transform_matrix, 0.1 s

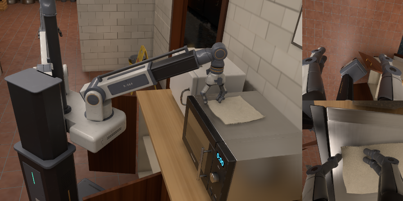R 304 -664 1212, 1 -2 -100, 79 -61 2, 51, tips 0 -35 145, 12 34 146, -12 33 146. L 439 634 1224, 13 15 -98, 76 -65 0, 126, tips 0 74 145, 12 -73 147, -12 -73 146. Camera -868 -1055 1896, 73 46 -50, 55 -83 4
right matrix: 0.607 0.795 0.010 0.304 0.795 -0.607 -0.022 -0.664 -0.011 0.022 -1.000 1.212; gripper: 0.051; thumb: 0.000 -0.035 0.145; index: 0.012 0.034 0.146; middle: -0.012 0.033 0.146
left matrix: 0.632 0.764 0.131 0.439 0.748 -0.646 0.153 0.634 0.201 0.001 -0.979 1.224; gripper: 0.126; thumb: 0.000 0.074 0.145; index: 0.012 -0.073 0.147; middle: -0.012 -0.073 0.146

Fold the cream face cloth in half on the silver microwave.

right matrix: 0.607 0.795 0.010 0.304 0.795 -0.607 -0.022 -0.663 -0.011 0.022 -1.000 1.206; gripper: 0.052; middle: -0.012 0.034 0.146
left matrix: 0.632 0.764 0.131 0.439 0.748 -0.646 0.153 0.634 0.201 0.001 -0.980 1.224
